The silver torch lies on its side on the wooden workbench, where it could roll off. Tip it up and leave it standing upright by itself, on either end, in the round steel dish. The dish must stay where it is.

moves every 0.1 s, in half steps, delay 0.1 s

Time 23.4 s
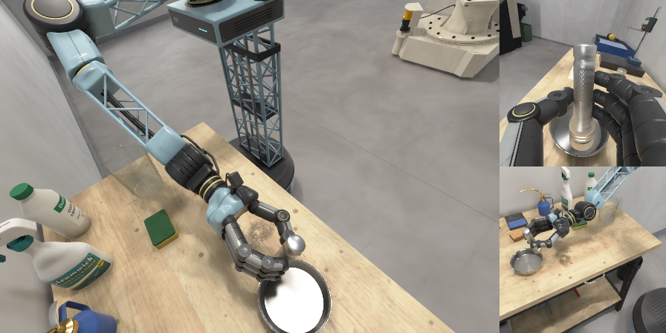C550 R498605283569516429431484429021t500477676i530522678m500522678r470522678e379536402

R505502484495516478500
R505506486495514480500
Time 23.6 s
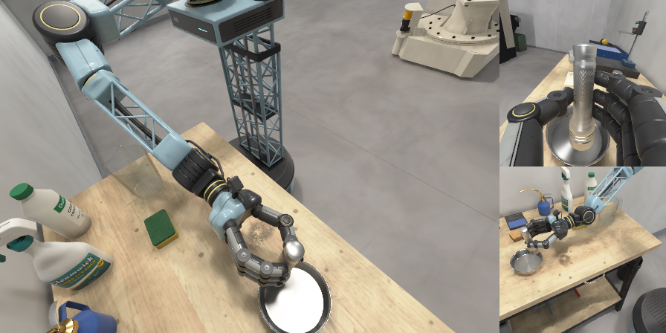C550 R499605281566509425426489434021t500477676i530522678m500522678r470522678e380541402

R505506486495514480500
R505506486497512484500
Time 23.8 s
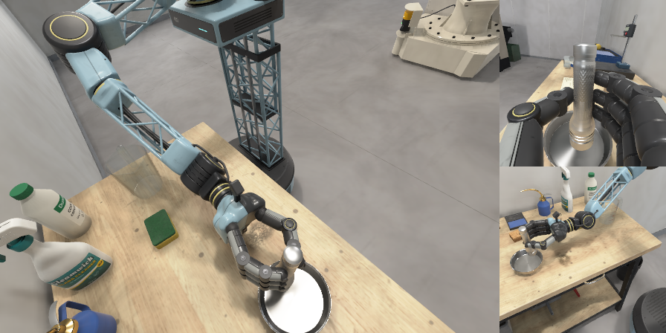C550 R499606279561502421421495439021t500477676i530522678m500522678r470522678e383550402

R507506487497508488500e514540501
R507504489497506492500e514538501
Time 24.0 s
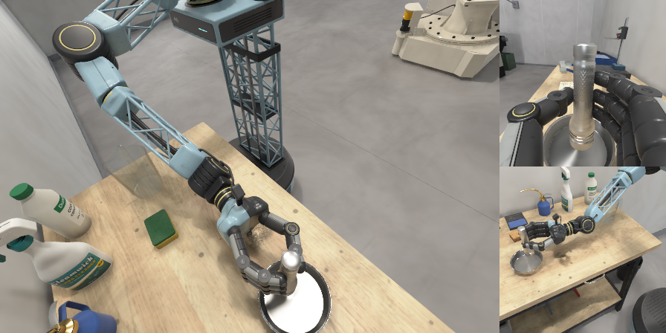C550 R500607277559499419419498441021t500477676i530522678m500522678r470522678e384552402

R505506492498504494500e514528499
R506504494500502496500t500521492r500488495e510512497
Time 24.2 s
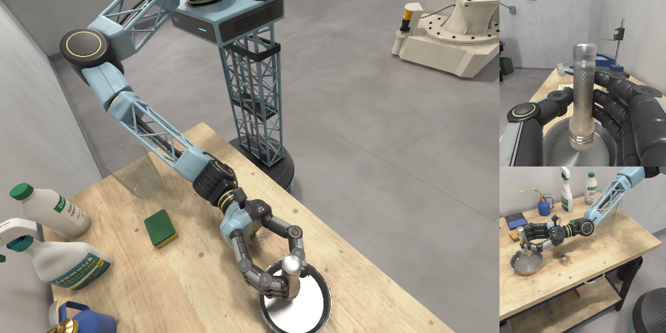C550 R500607276557496418418500443021t500477676i530522678m500522678r470522678e385556402

R504504496500502498500e510508495
R504504496500502498500
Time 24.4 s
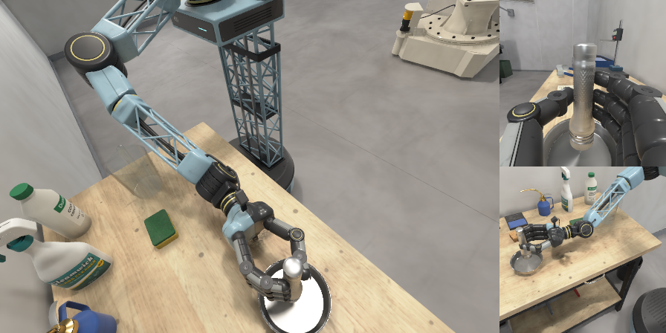C550 R501608275556495418417501444021t500477676i530522678m500522678r470522678e386557401

R504504496
hold
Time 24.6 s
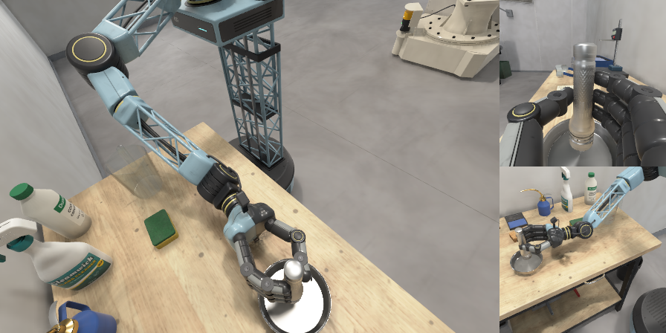C550 R501609275556495417417502444021t500477676i530522678m500522678r470522677e388559401

R502500500
R500500500
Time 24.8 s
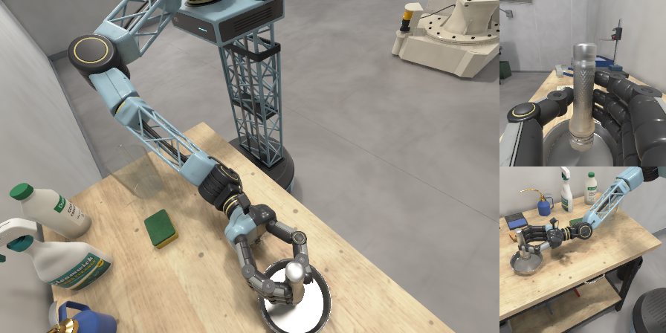C550 R502609274556495417417502444021t500477676i530522678m500522678r470522677e388559401

hold
hold
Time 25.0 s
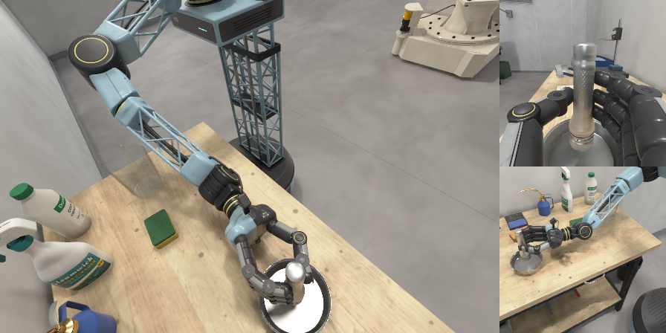C550 R502609274556494417417502444021t500477676i530522678m500522678r470522677e388559401

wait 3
R500502500
R500506500
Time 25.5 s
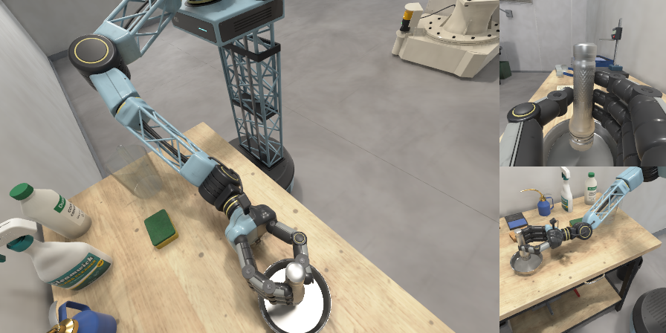C550 R502609274556495417417502444021t500477676i530522678m500522678r470522677e388559401

R500510502
R498510502
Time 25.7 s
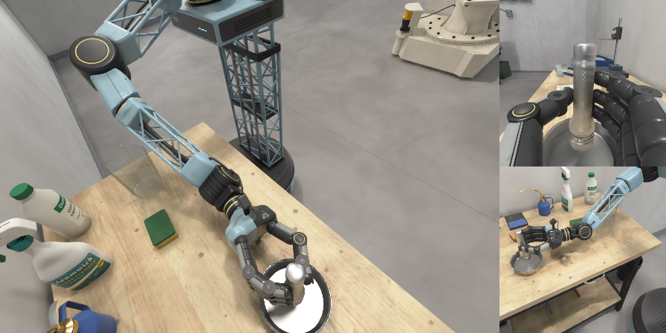C550 R502610274556495417417502444021t500477676i530522678m500522678r470522677e388559401

R498510500
R500510500
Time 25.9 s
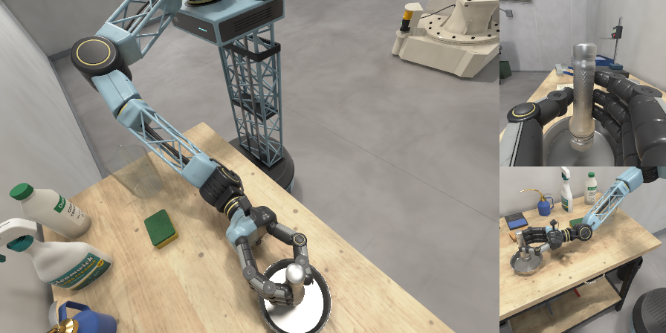C550 R502611274556495417417502444021t500477676i530522678m500522678r470522677e389560401

R502510502
R502510502
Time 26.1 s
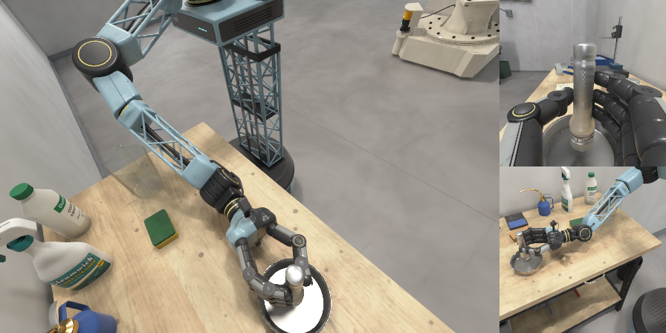C550 R502613274556494417417502444021t500477676i530522678m500522678r470522677e389561401

R500510500
R500512500
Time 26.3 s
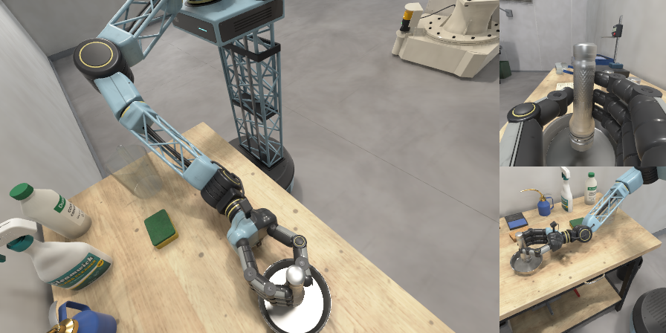C550 R502614274556494417417502444021t500477676i530522678m500522678r470522677e389562401

R498510502
R500510502
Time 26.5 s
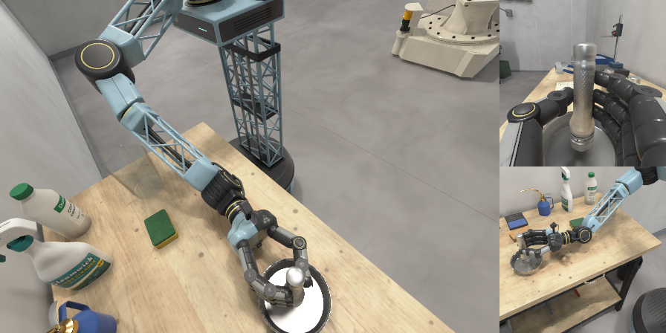C550 R502615274556494417417502444021t500477676i530522678m500522678r470522677e390562401

R500510500
R500510500
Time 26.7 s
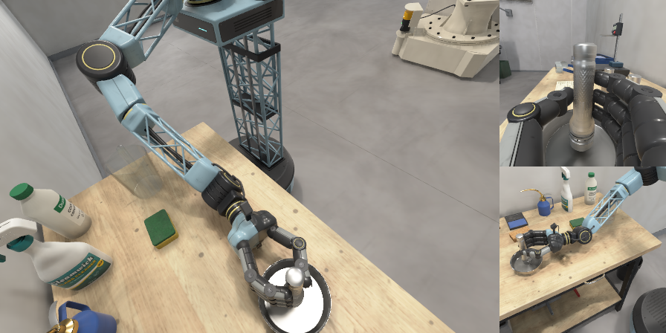C550 R502616274556494417417502444021t500477676i530522678m500522678r470522677e390563401

R500506500
R500504502
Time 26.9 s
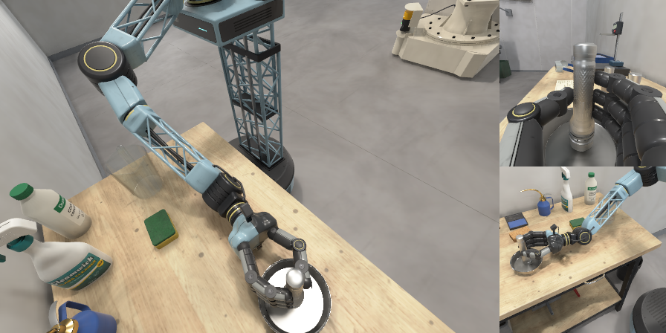C550 R502618274556494417417502444021t500477676i530522678m500522678r470522677e391564401

R500504502
R500504502
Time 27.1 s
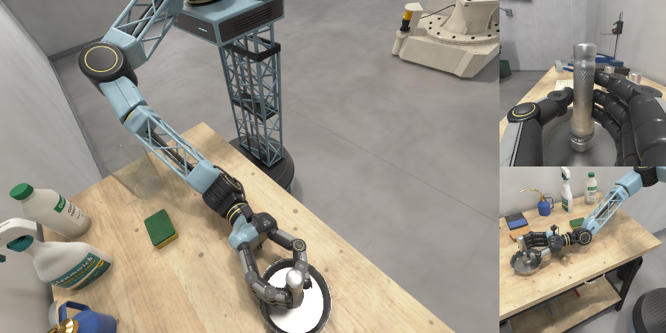C550 R502618274556495417417502444021t500477676i530522678m500522678r470522677e391564401

R500504500
hold
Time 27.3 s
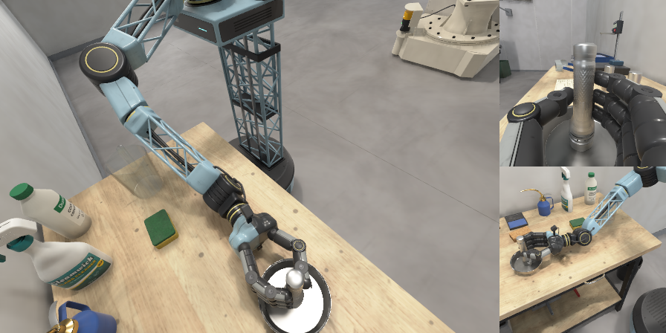C550 R502619274556495417417502444021t500477676i530522678m500522678r470522677e391565401

R500502500
hold
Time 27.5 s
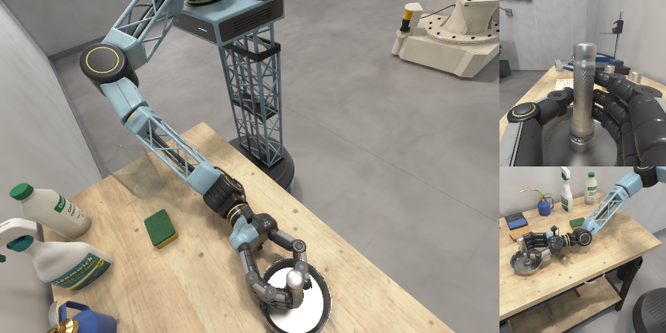C550 R502619274556494417417502444021t500477676i530522678m500522678r470522677e391565401

R500498500
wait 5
Rt500517494i500489496m500488496r500490496
Rt500507498i500495499m500495499r500496499
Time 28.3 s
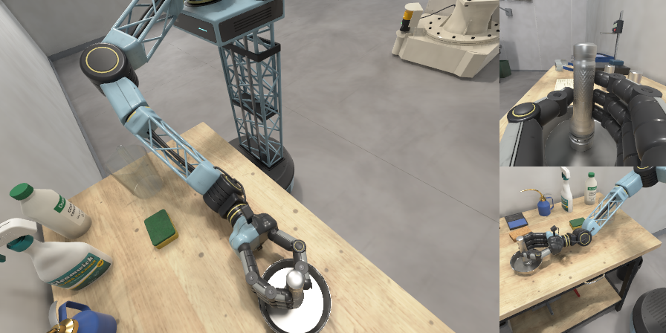C550 R502619274556495417417502444021t500477676i530522678m500522678r470522677e391565401

Rt500499500i500501500m500501500r500501500
hold
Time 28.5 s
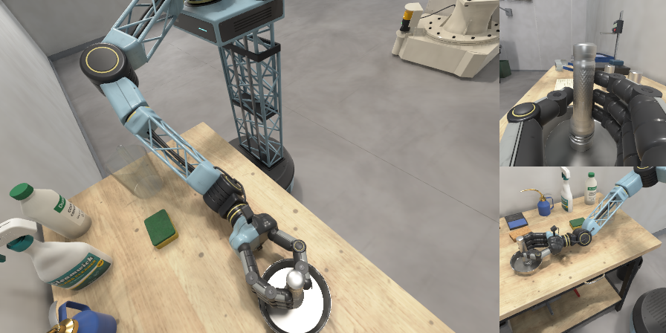C550 R502619274556495417417502444023t500476676i530522678m500522678r470522677e391565401

Ri500501500m500501500r500501500
R500500502t500500499i500501500m500501500r500501500
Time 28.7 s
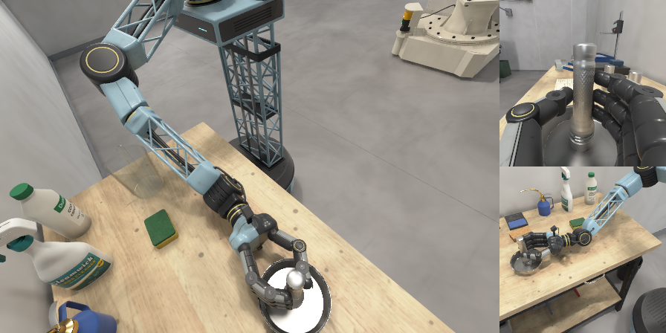C550 R502619274556495417417502444025t500475676i530524678m500523678r470523677e391565401

Rt500498500i500502500m500502500r500502500
Rt500493500i500506500m500506500r500506500
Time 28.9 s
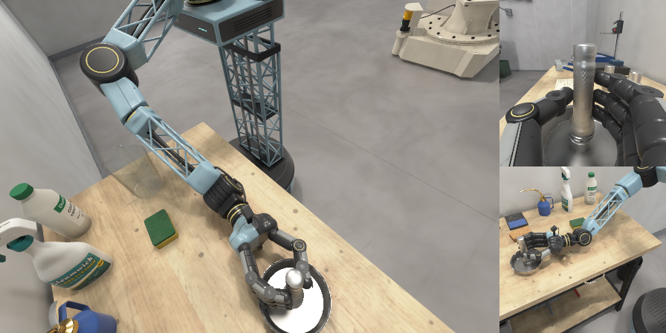C550 R502619274556494417417502444026t500474676i530524678m500524678r470524678e391565401

Rt500490500i500509500m500509500r500509500
Rt500488500i500511500m500511500r500512501
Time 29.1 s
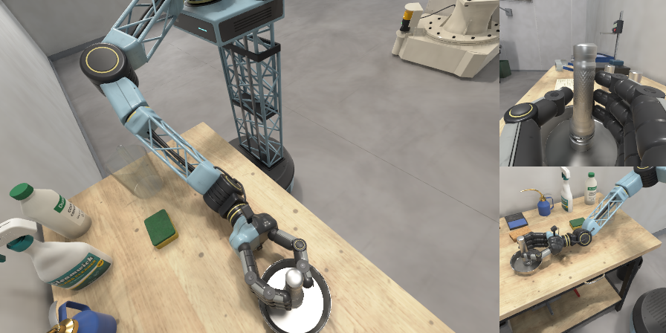C550 R502619274556494417417502444032t500471676i530527678m500527678r470527678e391565401

Rt500488500i500511500m500511500r500513501
Rt500488500i500511500m500511500r500513501
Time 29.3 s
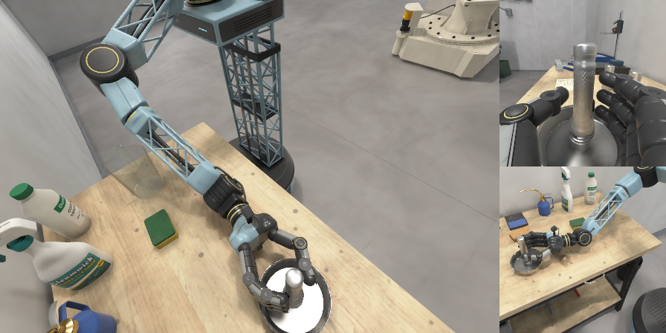C550 R502619274556495417417502444049t500463676i530536678m500535678r470536678e391565401

Rt500488500i500511500m500511500r500512500
Rt500490500i500509500m500510500r500509500
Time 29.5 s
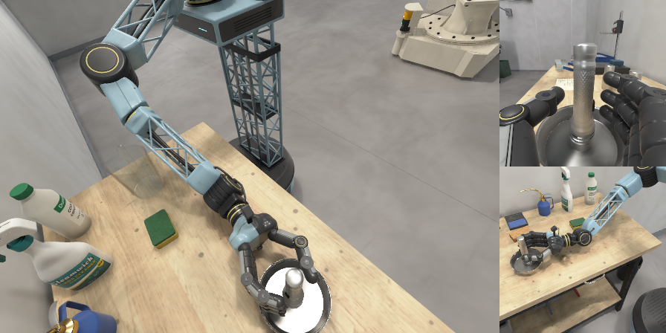C550 R502619274556495417417502444059t500458676i530540678m500540678r470542679e391565401

Rr500505500
Rr500501500
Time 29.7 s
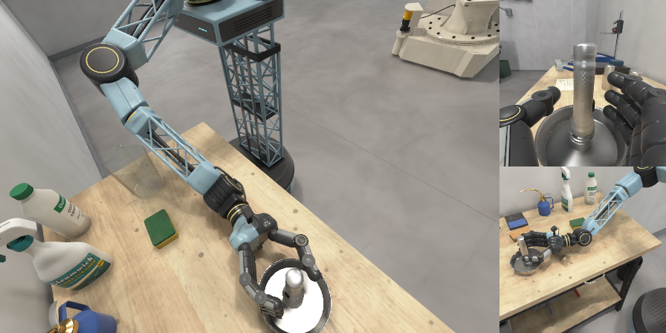C550 R502619274556495417417502444071t500452676i530546678m500546678r470548679e391565401

hold
hold
R496496502t500499500i500501500r500501500
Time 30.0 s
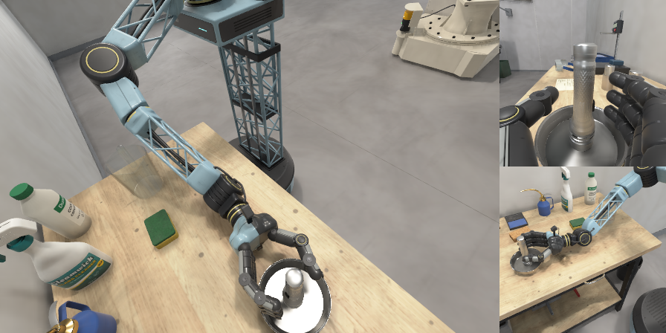C550 R502619274556495417417502444075t500450676i530547678m500548678r470548679e391565401

R494490506t500495500i500505500m500504500r500504500
R493482511t500492500i500508500m500508500r500507500
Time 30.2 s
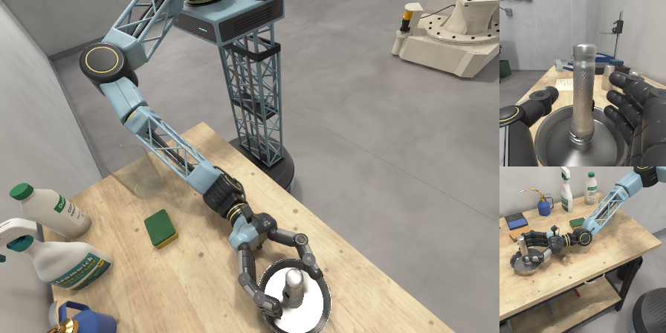C550 R501619274555495417417502444075t500450676i530548678m500548678r470548679e391565401

R491476515t500489500i500511500m500510500r500510500
R487470519t500488500i500511500m500511500r500511500
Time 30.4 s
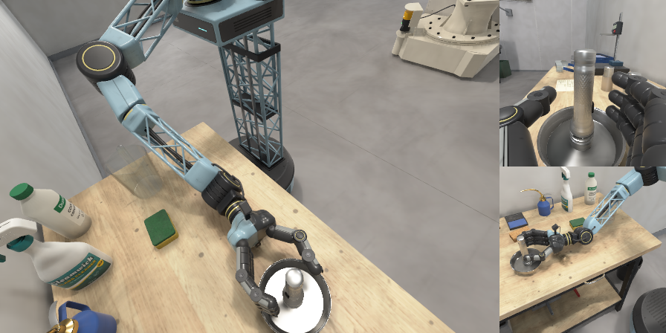C550 R501617276555495417417502444085t500445676i530553678m500553679r470553679e389563401

R486464523t500488500i500512500m500511500r500512500
R482458527t500488500i500511500m500512500r500512500
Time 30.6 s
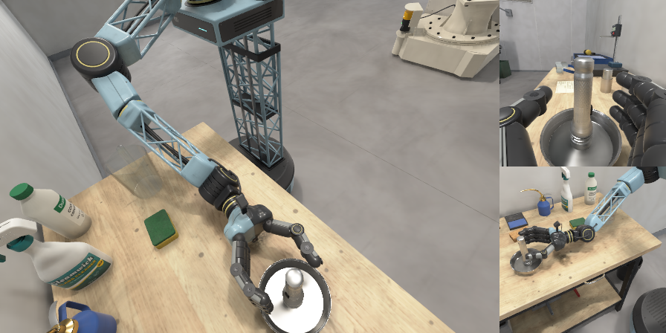C550 R499612279555495417417502444101t500437676i530562679m500561679r470562679e385560403

R480454529t500488499i500511499m500512499r500512499
R480452531t500487499i500511499m500512499r500511499
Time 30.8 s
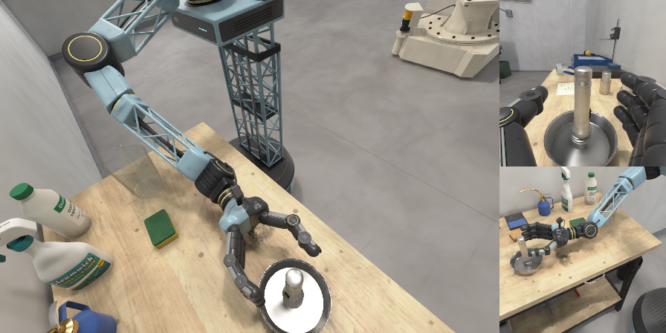C550 R497608282555495417417502445116t500430676i530568678m500569679r470569679e381556405

R480450531t500491500i500510500m500509500r500509500e459466521
R480450533t500493500r500506500
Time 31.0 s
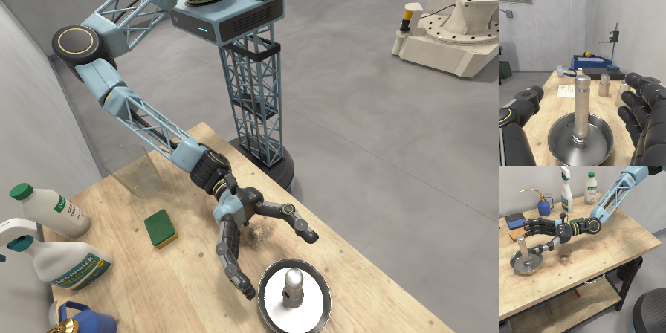C550 R495602285555495417417502445129t500423676i530575678m500576678r470575678e376552407

R478452532m500502500
R478456530
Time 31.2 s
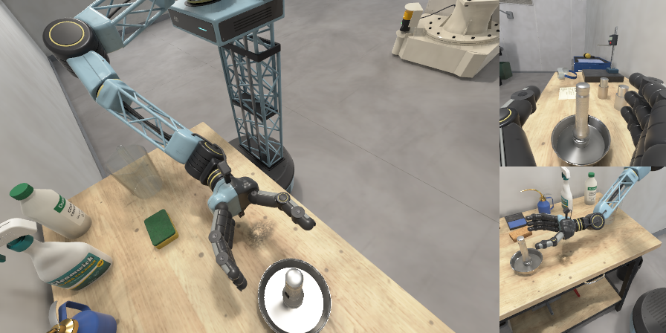C550 R493598288555495417417502445134t500421676i530578678m500578678r470578678e374550408

R480456529
R482458527e473472518
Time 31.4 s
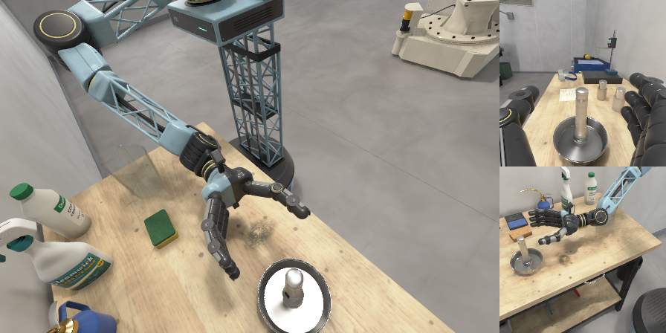C550 R490594291555495417417502445135t500420676i530579678m500578678r470578678e371545410

R486460523e475476518
R489468521
